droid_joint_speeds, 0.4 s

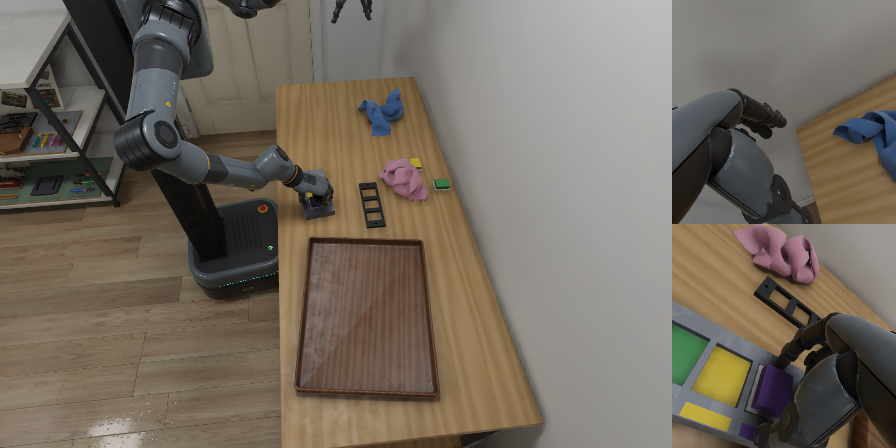R joints -32 81 -33 118 -21 -31 104, 335 -377 38, 1 1 -100, 98 -18 1, 39, tips 17 7 123, 27 82 125, 6 44 75, -13 40 66. L joints 32 32 -26 116 22 -97 44, 588 146 311, 0 0 -100, -100 0 0, 96, tips 17 13 122, 29 -106 123, 6 -107 125, -18 -107 121. Torso joints 768. Base. Camera 209 -1118 953, 14 57 -81, 97 -25 -1

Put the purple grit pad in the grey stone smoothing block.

[-0.06, 0.08, 0.06, 0.07, 0.03, -0.01, 0.03, 0.62, 0.000, 0.006, 0.000, 0.000, 0.000, 0.000, 0.000, 0.000, 0.000, 0.000, 0.000, 0.000, 0.00, 0.00, 0.00, 0.00, 0.00, 0.00, 0.00, 0.00, 0.000, 0.000, 0.000, 0.000, 0.000, 0.000, 0.000, 0.000, 0.000, 0.000, 0.000, 0.000, 0.000, 0.000, 0.000, 0.000]
